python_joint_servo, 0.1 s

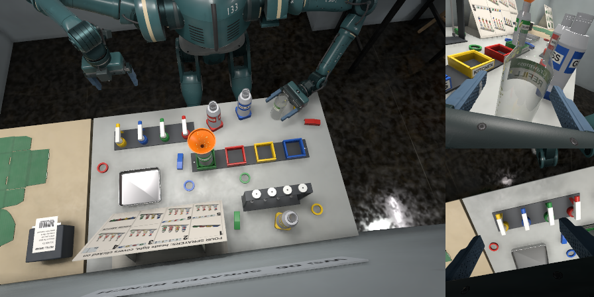R joints 13 112 11 127 -58 96 -142, 287 -346 287, 0 0 -100, 0 100 0, 110. L joints 59 87 -109 117 25 38 -154, 340 217 71, 44 -89 -14, -90 -44 0, 92. Torso joints 337. Base. Camera 826 -50 1021, -34 3 -94, 13 99 -1
right.servo_j([0.231, 1.955, 0.193, 2.209, -1.010, 1.673, -2.482])
right.gripper.move(0.110)
left.servo_j([1.021, 1.512, -1.894, 2.049, 0.434, 0.670, -2.695])
left.gripper.move(0.092)
torso.move(0.337)
base.move(0.000, 0.000, 0.000)

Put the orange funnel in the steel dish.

pass
